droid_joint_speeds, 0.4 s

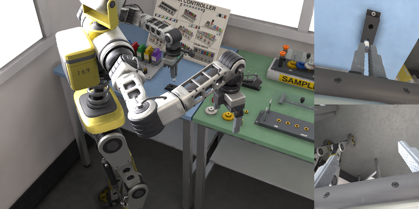R joints 50 104 -34 110 105 -103 12, 290 -476 352, 0 0 -100, 0 -100 0, 110. L joints 56 35 -77 111 61 -92 21, 368 108 91, 0 0 -100, -78 -62 0, 9. Torso joints 483. Base. Camera -230 -1254 1232, 26 70 -67, 92 -38 -4

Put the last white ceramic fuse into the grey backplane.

[0.00, 0.00, 0.00, 0.00, 0.00, 0.00, 0.00, 0.00, -0.11, 0.95, 0.06, 0.70, 0.11, 0.19, -0.17, 1.00, 0.000, 0.000, 0.000, 0.000]
